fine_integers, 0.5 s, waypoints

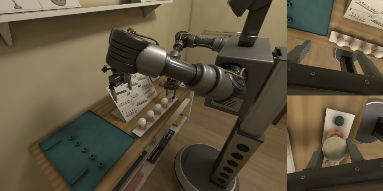R 418 -50 86, 0 0 -100, -94 -34 0, 51. L 521 360 323, 0 0 -100, 0 -100 0, 110. Base. Camera 65 755 722, 50 -63 -59, -81 -58 -7
41768,-4990,8558,25746,-18002,-25,5082,52111,35999,32282,31413,-1,-8,11000,0,0,0

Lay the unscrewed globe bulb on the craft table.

41898,-5135,12943,25798,-17885,108,4695,52131,36011,32273,31413,-1,-3,11000,-2,0,1
